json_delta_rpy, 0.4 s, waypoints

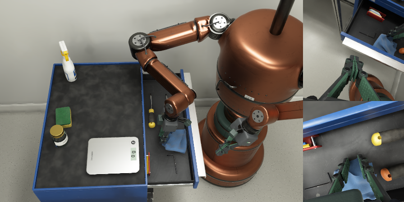R 563 -155 25, 12 -11 -99, -70 -71 -1, 28. L 515 115 164, 36 -25 -90, -57 -82 0, 0. Camera 1183 295 1369, -45 -38 -81, -67 74 2

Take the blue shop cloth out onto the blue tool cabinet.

{"right": {"position": {"x": 2.0, "y": 2.0, "z": -4.8}, "rotation": {"roll": -0.4, "pitch": 0.3, "yaw": 0.0}, "grip": 0.13}, "left": {"position": {"x": 0.7, "y": 0.0, "z": -0.6}, "rotation": {"roll": 0.0, "pitch": 0.1, "yaw": 0.0}}}
